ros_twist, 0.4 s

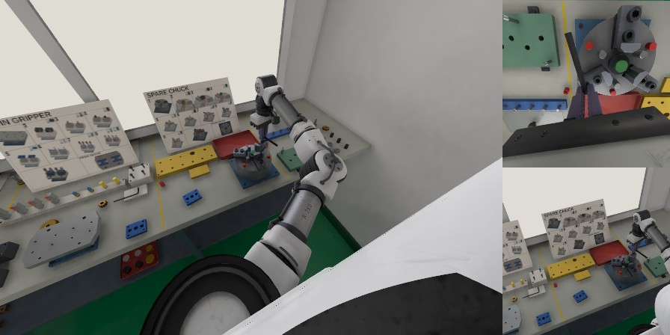R 761 -344 994, -1 0 -100, -23 97 0, 7. Base. Head -26 49. Camera 240 -34 1469, 60 -29 -75, -44 -90 0

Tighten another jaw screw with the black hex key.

twist: {linear: {x: 0.000, y: 0.001, z: 0.010}, angular: {x: 0.00, y: 0.01, z: 0.21}}
gripper: {position: 0.000}
cmd_vel: {linear: {x: 0.000, y: 0.000}, angular: {z: 0.000}}
head: {pan: 0.00, tilt: 0.00}
